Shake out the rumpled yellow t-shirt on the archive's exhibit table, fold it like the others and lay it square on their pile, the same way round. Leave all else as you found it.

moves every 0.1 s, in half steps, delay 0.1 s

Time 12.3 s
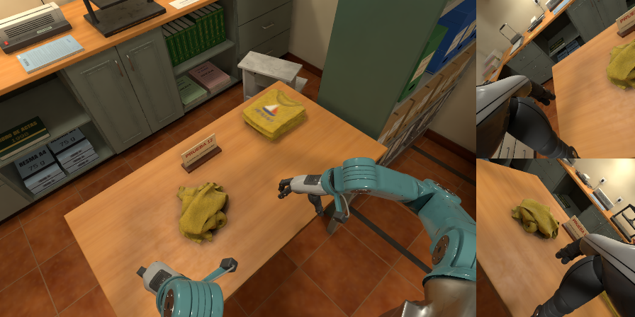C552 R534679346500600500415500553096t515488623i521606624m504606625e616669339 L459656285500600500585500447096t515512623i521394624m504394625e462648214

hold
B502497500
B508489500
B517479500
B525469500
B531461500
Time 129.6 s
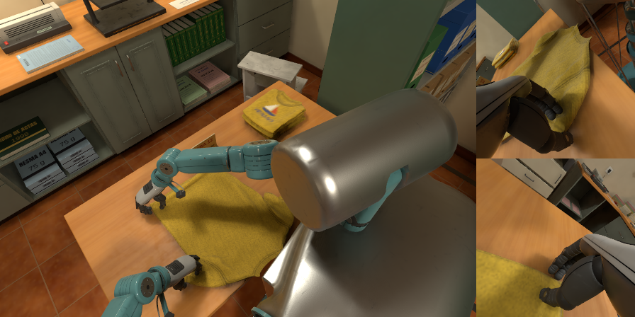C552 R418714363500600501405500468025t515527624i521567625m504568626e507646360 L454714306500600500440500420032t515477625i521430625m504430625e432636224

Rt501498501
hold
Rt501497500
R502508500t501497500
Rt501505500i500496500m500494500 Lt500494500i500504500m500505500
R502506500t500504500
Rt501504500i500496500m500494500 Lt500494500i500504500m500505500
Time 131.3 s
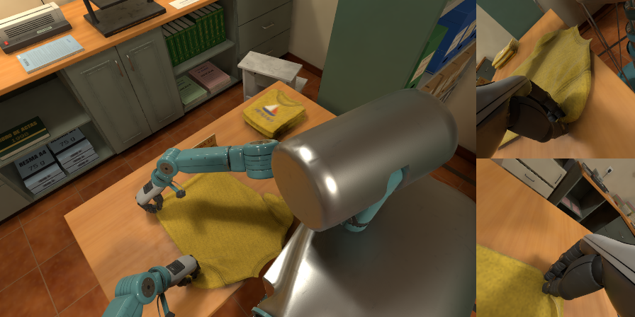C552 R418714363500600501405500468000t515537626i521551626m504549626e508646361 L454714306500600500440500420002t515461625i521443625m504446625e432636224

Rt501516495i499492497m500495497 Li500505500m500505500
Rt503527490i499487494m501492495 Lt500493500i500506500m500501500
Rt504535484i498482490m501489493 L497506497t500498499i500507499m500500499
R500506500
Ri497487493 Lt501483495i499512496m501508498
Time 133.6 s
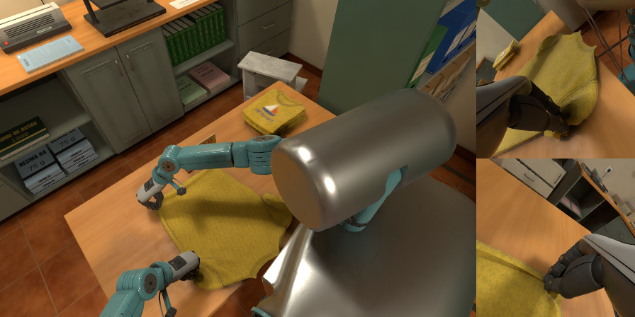C552 R420712365500600501405500468000t515542624i521547624m505549626e512650369 L457709308500600500440500420000t516459626i522447626m502454625e431634226

R512486511e516502535 L522470522
R511484513e516498535 L522470522
R514486512e517498533 L524470520
R516488512 L526472521
R516490512 L527474523
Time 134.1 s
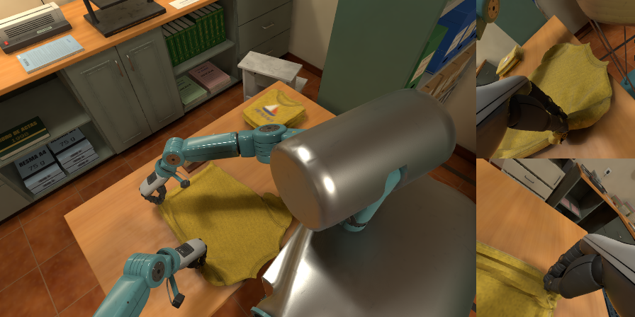C552 R423708368500600500406500467000t515542624i521547624m505549626e516650378 L463701314500600500439500420000t516459626i522447626m502454625e429632231

R513490513 L527472525
R513492513 L529472525
R514490512 L529474525
R512490509 L527478525
R510492509 L524482522
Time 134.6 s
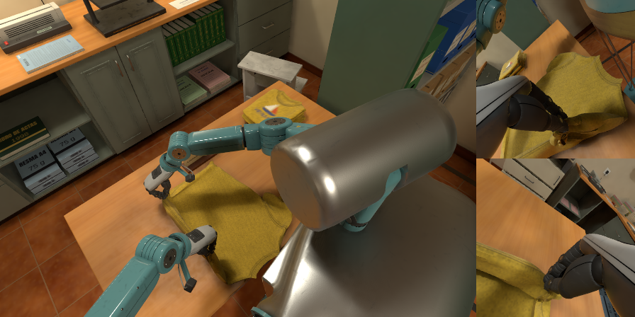C552 R427706371500600500406500467000t515542624i521547624m505549626e520650384 L470694320500600499439499420000t516459626i522447626m502454625e427630239

R508492508 L521488517
R507494506 L514492510
R503496503 L507496506
hold
hold
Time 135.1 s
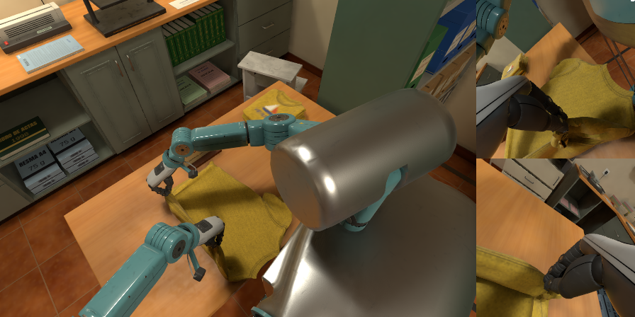C552 R428704373500600500406500467000t515542624i521547624m505549626e521650386 L474692324500600500439499420000t516459626i522447626m502454625e427630242

hold
hold
hold
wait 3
R502500500 L505502503t503463483
R503502503 L509502506
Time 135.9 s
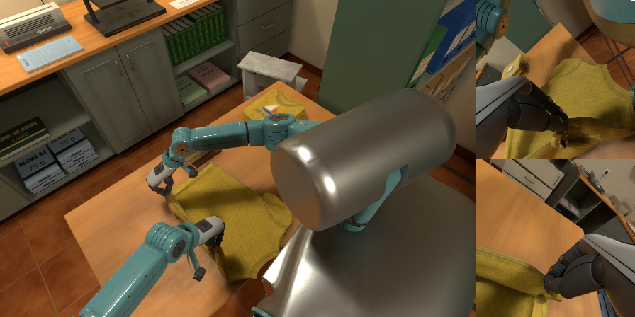C552 R428704373500600500406500467000t515542624i521547624m505549626e521650386 L474692324500600500439500420000t516459626i522447626m502454625e427630243

R504502507 L514504510
R506502508 L518508512
R510502511 L522510518e499504529
R514502512 L528512521e500506535
R514502512500502500500 L527514523e501510537
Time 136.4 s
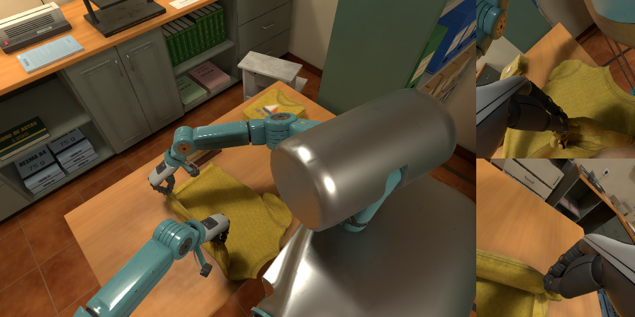C552 R430705375500600500406500467000t515542624i521547624m505549626e524650388 L478693327500600499439499420000t516459626i522447626m502454625e427632249

R512502511 L527516523e502514535
R509504513 L527516523502500499500e504516536
R510504511 L527518523
R512508511 L525520523
R510506509 L525522523
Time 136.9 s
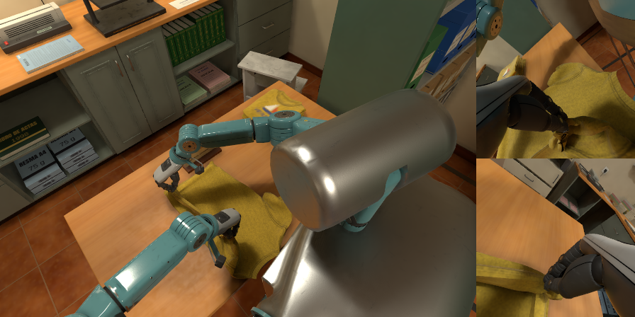C552 R433706377501600500405500468000t515542624i521547624m505549626e527652391 L485698333500600500439500420000t516459626i522447626m502454625e428636259

R512508509 L526524521
R512508509 L524526520
R512510509 L524528518
R511510507 L522530518
R508510508 L519528515
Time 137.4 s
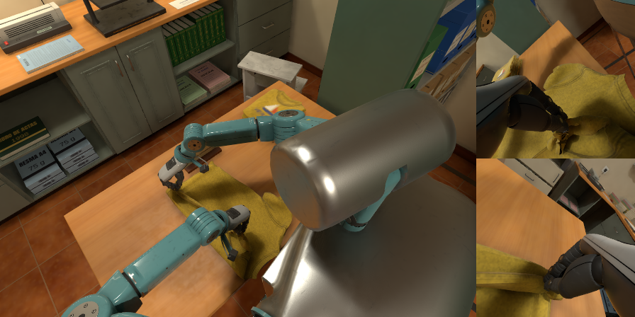C552 R436708380500600500405500468000t515542624i521547624m505549626e530653393 L492705338500600500439500420000t516459626i522447626m502454625e431642267

R504508507502500500500 L514522512
R503506505 L509514506
R503504503 L503510503
hold
R500502500
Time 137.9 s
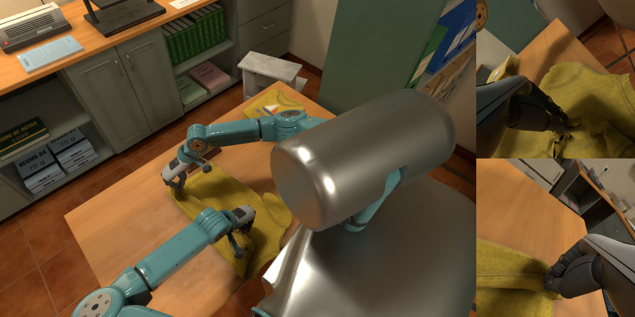C552 R437709381500600501405500468000t515542624i521547624m505549626e531654394 L494709340500600500439500420000t516459626i522447626m502454625e432646269

hold
hold
hold
R500504500 L500504500
R498506500 L498506500
R498508500 L499508498
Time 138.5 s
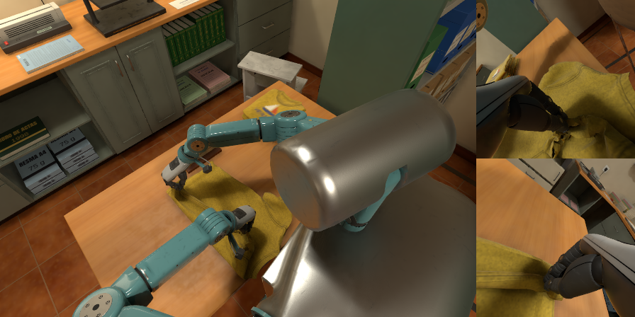C552 R437710381500600501405501468000t515542624i521547624m505549626e530654393 L494710340500600500439501421000t516459626i522447626m502454625e432646269

R496508499 L499506498
R498506500
hold
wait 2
Rt504526488i498488494m500491495 Lt503467486i497520491m502507496
R501500502t502508495i500505500m500503498 Lt500488495i498503498m501495499
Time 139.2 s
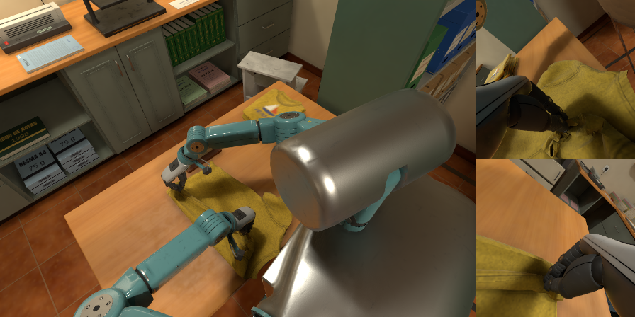C552 R437711381500600501405500468000t515542624i521547624m505549626e530655393 L494711340500600500439501421000t516459626i522447626m502454625e432646268

R503498503t501488500i501519502m500517500 L503500503t499510499i499488500m500481501
R503498503t501480501i499523502m501521500 L505498505t500519499i500487498m501477500
R503496503t501476501i499522501m501519500 L505496505t500521498i500482498m502479500
R503496503t500487501i499511500m500510500 L505496503t500515499i500488499
Rm500503500 Lt500506499i500494500m501496500
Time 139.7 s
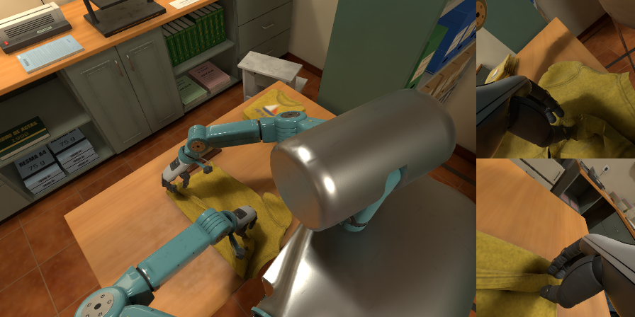C552 R438711382500600501405500468032t515524624i522570626m504570625e531655394 L495710341500600500439501420029t515475624i521431625m504430625e433646270

Ri499500500
Rt500501500i500499500
Li500501500
Lt500499500i500499500
Lt500494500i500502500m500501500
R501500502 L501500502t500499500i500501500
R505500505 L502500507t500494499i500505499m500502499
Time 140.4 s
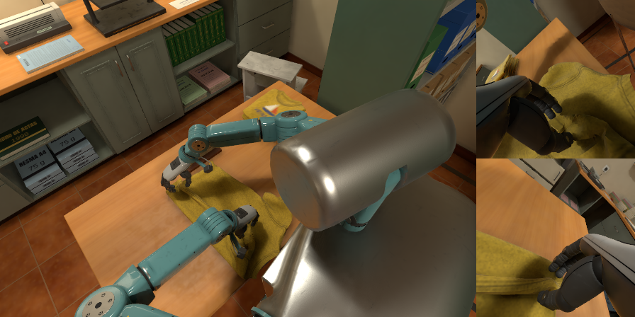C552 R438711382500600501405500468034t515522625i521571626m504571625e531655394 L496710341500600500439501421032t515476624i521429625m504429625e433647270

R509500506 L505502512498498500500t501490498i500507499m500504499
R510500509498500500500 L506502516t500493499i500505500
R512500511 L511502521t500498500i500501500m500502500
R513502513 L514502526500500502500i500500501m500501501
R517500514 L519500533t500503501i500499500
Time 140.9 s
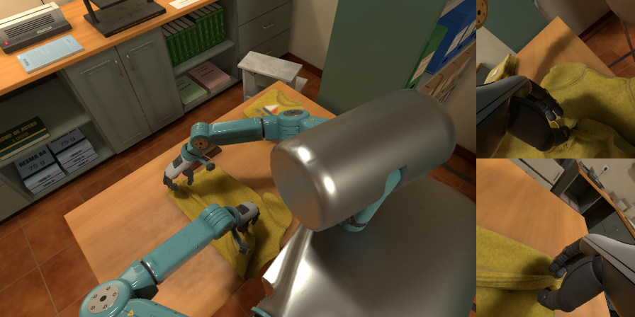C552 R440711384500600500405500468034t515522625i521571626m504571625e534655396 L497710345501600499440500420020t516469623i521434625m504432624e435647275

R521498517e522494518 L523498542t499509502i500495501m500496501
R522494518500498502500 L524498545
R524488520 L525500541
R524484518500498500500 L526498531500502500500t500502500i500498500m500499500e518496537
R525478516500496500500 L523492524500506500500
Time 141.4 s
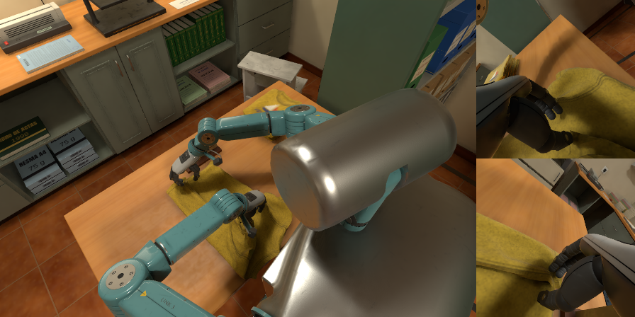C552 R446709389499600500406499467034t515522625i521571626m504571625e540654401 L503710355500600499440499420033t515477625i521429626m504429625e440648286

R529472517500494500500 L520484519500508500500
R532466520500494500500 L519476515500508498500
R534462521500494498500 L518470512500508500500
R535462519499492498500 L515468514500508500500
R535466519498492500500 L515468514500508500500
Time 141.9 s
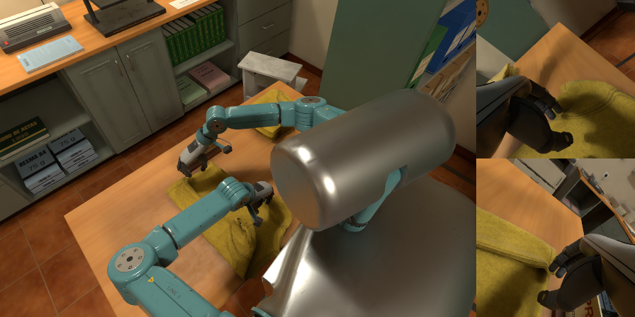C552 R454701393500600500407500462034t515522625i521571626m504571625e548651407 L509705360500600499435499424034t515477625i521429625m504429625e443644292

R534470521500494500500 L515474514500506500500
R536478521500494500500 L517480514500508500500
R538484521500492500500 L521486515500508500500
R540490524498490500500 L523488516500508500500
R541490524500490500500 L523488516500506500500
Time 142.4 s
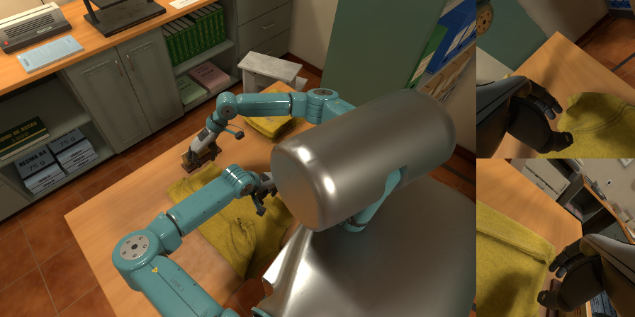C552 R463695399499600500410499456034t515522625i521571626m504571625e556649411 L513699363500600499429499429034t515477625i521429625m504429625e446641297

R538492523500492498500 L523490514500506500500
R532494522500494498500 L521492513502506500500
R526498519498494500500e521490507 L518494512502506500500
R523502514498494500500 L514498512500504500500
R518502512500496500500 L513500507
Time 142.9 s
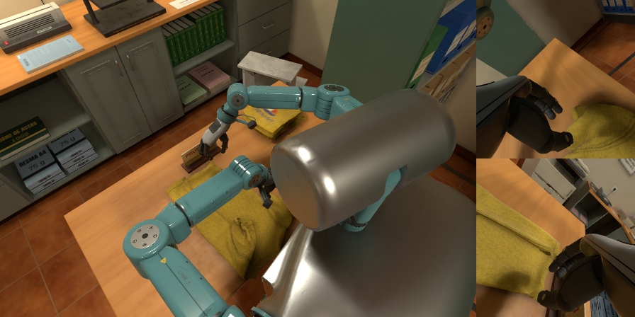C552 R472693404500600499413499450034t515522625i521571626m504571625e563647413 L519697367500600499426499433034t515477625i521429625m504429625e450640302

R514502510 L509500504500502500500
R509500506 Le504510501
L501500502
hold
R500498500
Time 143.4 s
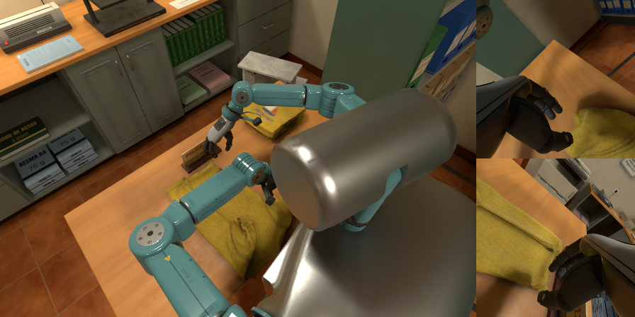C552 R475693406500600500414499449034t515522625i521571626m504571625e565647413 L520697368500600499425499434034t515477625i521429625m504429625e451642303

hold
hold
hold
R496508501500498500500t500505500i500496500m500495500 L507504504t500498500i500501500m500501500
R487516501t500508499i500495499m500498500 L517510508500502498500t501492498i500504499m500503499e515522506
R477530501500496500500t500502500i500498500 L523522514t500497500i500502500m500502500e525540508
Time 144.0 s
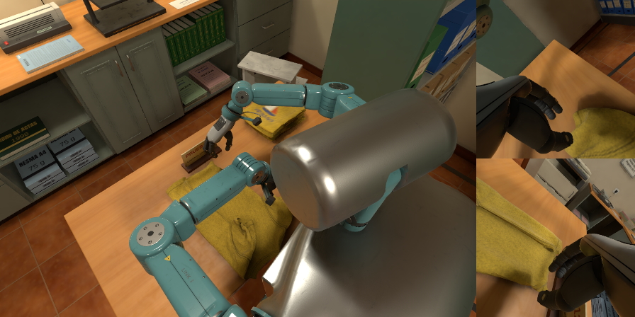C552 R474694406500600500414500449030t515524625i521569626m504569625e563648413 L521698369500600499425499434033t515477624i521429625m504429625e453643303

R471540501500494498500t500505499i500496500m500498500 L527532517t500495499i500503499e533550508
R476546498t501512497i499491498m500495499 L525536514502500500500t501490498i500506499m500503499e532550504
R486546499502496500500t500502500i500498500m500499500 L516538510t500499500i500501500m500501500e527542498
R492550498t499496501i500502500m500500501 L509542506t500504501i500499501e522540493
R492552498m500501500 L507544504e521542491
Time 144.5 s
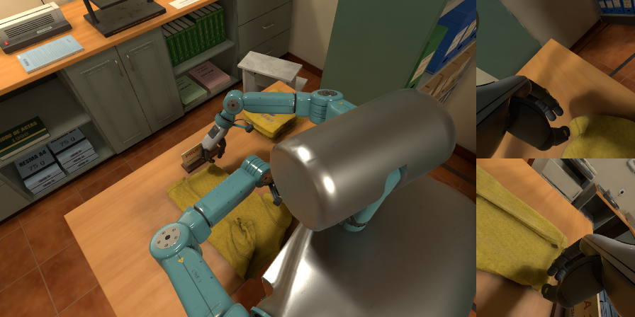C552 R469705406500600500416500445016t516533623i521563625m504566625e557652409 L527706372500600499424500435020t516468623i521434625m504432625e460655304

R492544498 L505538503e516534492
R495530503 L501526502
Lt500501500
R500504500 L500504500
hold
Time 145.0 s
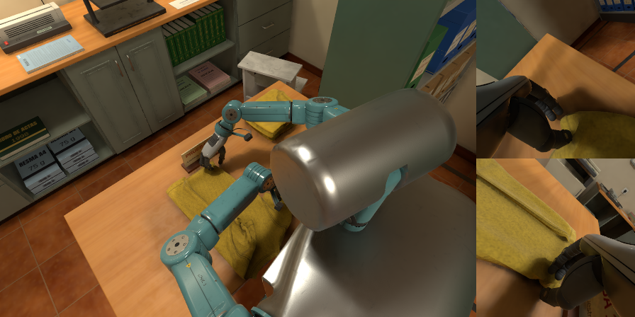C552 R467713406500600500416500445025t515527625i521566625m504567625e555655408 L528713372500600500424500435027t515474624i521432625m504432625e463660303

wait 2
L500502500
R500504500 L500504500
R500506500 L500506500
R500506500 L500506500
R500506500 L500506500
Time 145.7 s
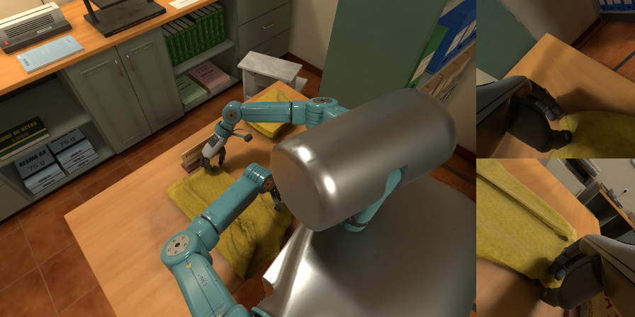C552 R467714406500600500416500445025t515527625i521566625m504566625e555655407 L528714372500600500424500435028t515474624i521432625m504432625e463660303

R500506500m500501501 L500506500
R500508500 L500506500
L498506500
Ri500501501 L498506500
hold
Ri500502501
hold
Rm500503502
Rt500504500i500498500m500499501 Lt500498500i500503500m500503500
Rt500506500i500495500m500496501 Lt500496500i500505500m500505500
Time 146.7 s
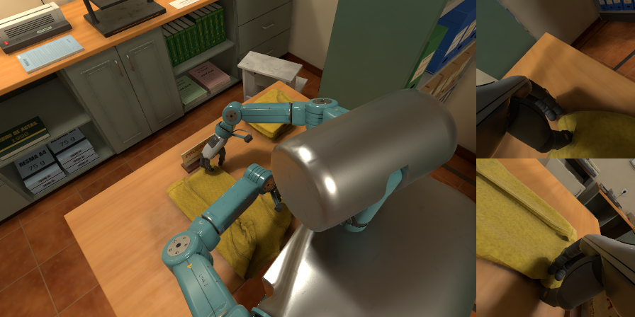C552 R467714406499600500416500445024t515526625i521566625m504566625e555656407 L528715372500600500424500435028t515474624i521432625m504432625e463660303

Ri500495500m500495500 Li500505500
Rt500506500i500494500m500495500 Lt500496500i500505500m500505500
Rt500505500i500494500m500495500 Lt500495500i500505500m500505500
R503506503t500505500i500494500m500496500 Li500506500m500505500
Rt500505500i500494500m500496501 Lt501495500i500506500m500505500
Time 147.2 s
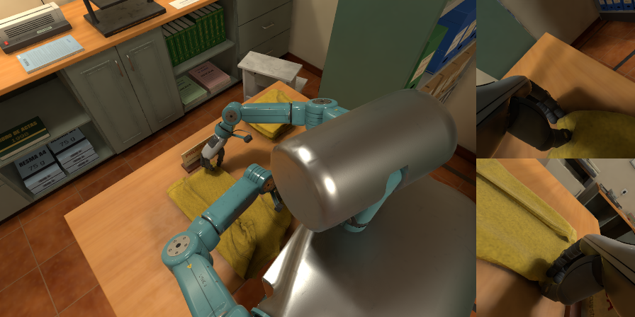C552 R467714406499600500416500445009t515535625i521558626m504559625e555656407 L528715372500600500424500435017t515471624i521440626m504439625e463660303

R503508503t500505500i500493500m500496501 Lt501495500i500506500m500505500
Rt500505499i500493499m500496500 Lt501495500i500506500m500505500
Rt500506500i500492498m500495500 Lt500494500i500506500m500505500
Rt500506500m500495500 L500504500t500494500i500507499m500505500
Rt500506500m500495501 Lt500493500i500506499m500505500
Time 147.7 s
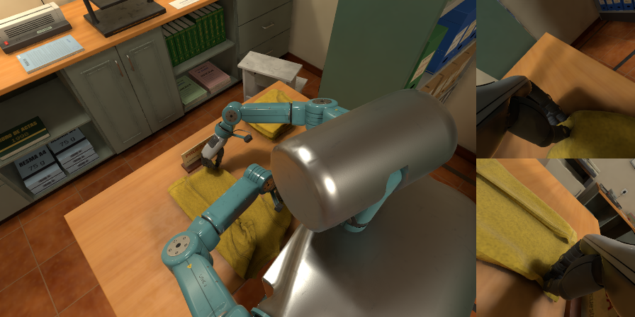C552 R467714406499600500416500445000t515540625i521551626m504552625e555656407 L528714372500600500424500435004t515466625i521448626m504447626e463660303

Rt501507499m500495500 Lt500493500m500505500
Rt502513495i499493497m500497498 L498506501t501496499m500501499
Rt503526490i498484493m500492496 Lt502484495i499510496m500505498
Rt505534484i497478489m501490494 Lt503473489i497518492m501508495
Rt505532485m501491495 Lt504466484i496522489m501511494
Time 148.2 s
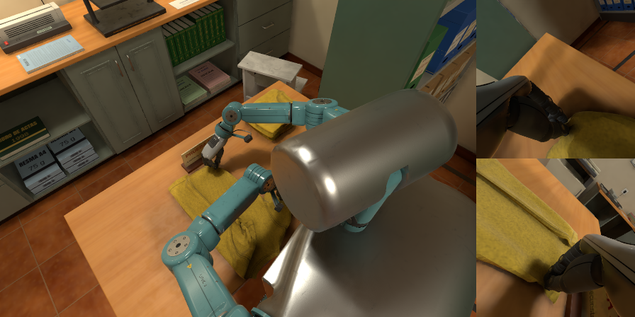C552 R467714406500600500416500445000t513545625i521549625m503547625e555656407 L528714372500600500424500435000t515463625i522451625m504451625e463660303

Rt506531485
Rm503491495
hold
Lm498509495
R501508502
hold
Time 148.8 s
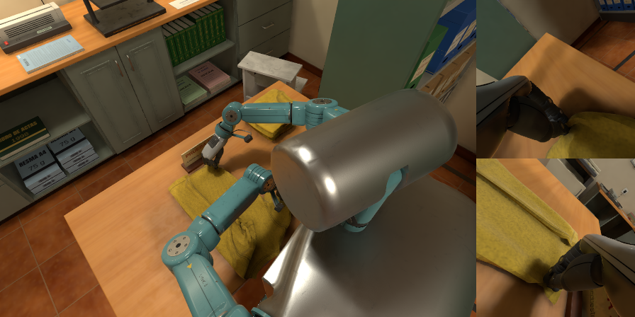C552 R467714406500600500416500445000t512547624i521548625m502546624e555656407 L528714372500600500424500435000t514463625i522452625m506452625e463660303

hold
hold
R500504500 L497502497
R500500500 L493498494
R498494500 L490490491
R496488499 L486478490
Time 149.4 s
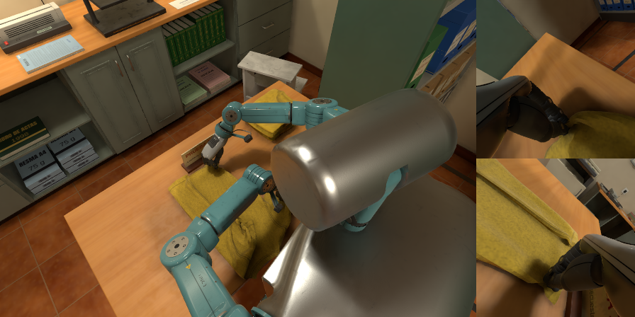C552 R467714406500600500416500445000t512548624i521548625m502546625e555655407 L527714371500600500424500435000t514462625i522452625m506452625e462660302

R493480496500502500500 L482470488
R491476494 L479464485
R491476494 L478464482
R491478496 L478464482
R489478493 L476466480
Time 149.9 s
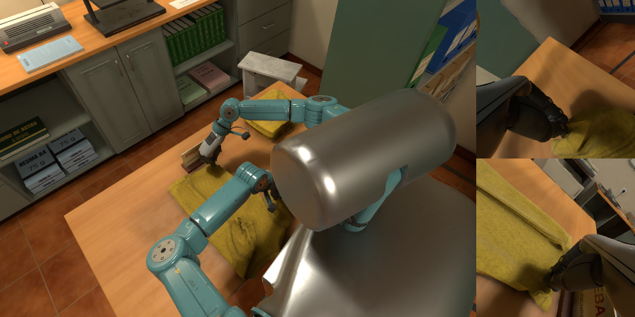C552 R465708405500600500416500446000t512548624i521548625m502546625e553653408 L521705367500600500424500435000t514462625i522452625m506452625e455657298

R490476491 L476468480
R488476489t503496501i500503501m502504501 L474472479
R488478489 L472474479
R486480488t503496500 L473474477
R486478488 L473474475
